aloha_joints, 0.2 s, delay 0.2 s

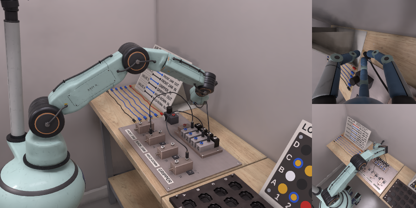R joints 15 49 64 58 60 74, 689 -6 93, 37 64 -68, -34 -59 -73, 16, tips 0 -19 147, 14 8 149, -11 6 151. Torso joints 255. Camera -279 -1015 755, 53 73 -44, 81 -59 -2
[0.262, 0.847, 1.124, 1.016, 1.045, 1.284, 0.11, 0.000, -0.019, 0.147, 0.014, 0.008, 0.149, -0.011, 0.006, 0.151, 0.255]

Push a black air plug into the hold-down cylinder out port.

[0.267, 0.764, 1.065, 0.806, 1.133, 1.446, 0.01, 0.000, -0.020, 0.147, 0.010, 0.007, 0.148, -0.006, 0.006, 0.150, 0.255]
